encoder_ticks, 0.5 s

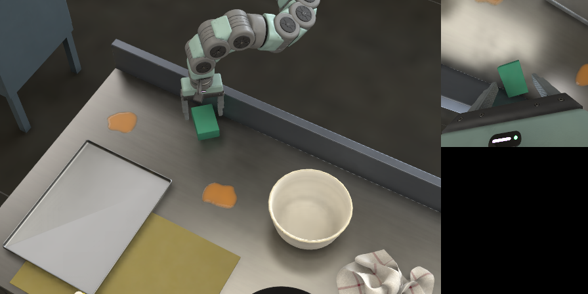R joints 3 1 -32 34 -74 -37 -84, 444 -15 76, 0 0 -100, 61 -79 0, 88. Torso joints 504. Base. Camera 1470 646 1729, -48 -28 -83, -49 87 -1
2084,2061,1683,2434,1208,1628,1087,88,504,0,0,2048

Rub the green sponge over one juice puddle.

2161,2037,1695,2411,1305,1653,1121,82,504,0,0,2048
